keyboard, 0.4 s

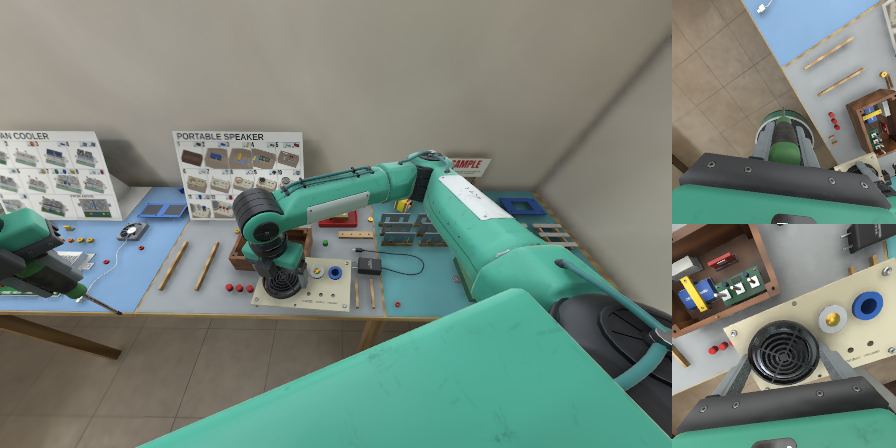R -123 478 253, 2 100 0, 96 -2 -28, 95. L -456 341 172, -3 100 2, 68 1 73, 29. Base. Head -20 49. Camera 612, 0 75 66, 100 0 0

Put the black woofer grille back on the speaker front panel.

R> a34 r21 w37 x9 L> x29
